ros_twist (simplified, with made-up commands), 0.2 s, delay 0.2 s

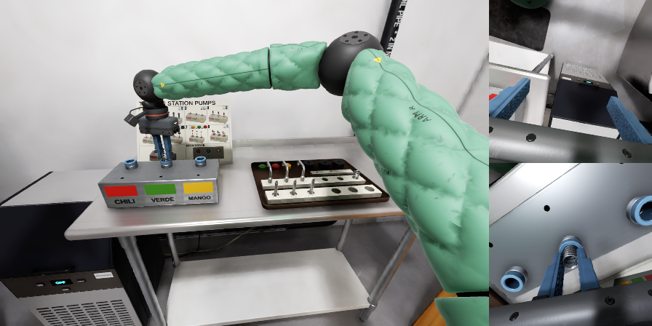R 754 198 1076, 0 0 -100, 31 95 0, 20. L 485 515 1200, 0 0 -100, 0 100 0, 110. Base. Head -6 27. Camera 151 -3 1343, 88 -10 -46, -10 -99 1

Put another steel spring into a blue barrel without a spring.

right_twist: {linear: {x: 0.000, y: 0.000, z: -0.002}, angular: {x: 0.00, y: 0.00, z: 0.00}}
right_gripper: {position: 0.000}
left_twist: {linear: {x: 0.000, y: 0.000, z: 0.000}, angular: {x: 0.00, y: 0.00, z: 0.00}}
left_gripper: {position: 0.110}
cmd_vel: {linear: {x: 0.000, y: 0.000}, angular: {z: 0.00}}
head: {pan: 0.00, tilt: 0.00}
